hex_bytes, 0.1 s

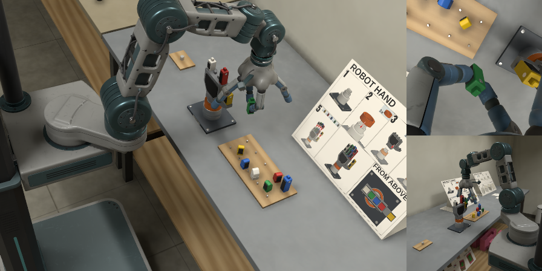R 231 1030 1090, 1 100 1, -20 0 98, 14, tips 0 -16 155, 109 0 149, 0 17 157, -109 0 149. Base. Camera 2044, 6 73 68, 100 -9 0

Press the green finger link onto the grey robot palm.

86085A6DB7F67D09B4FF1800800800800800800800800800800800800800800800
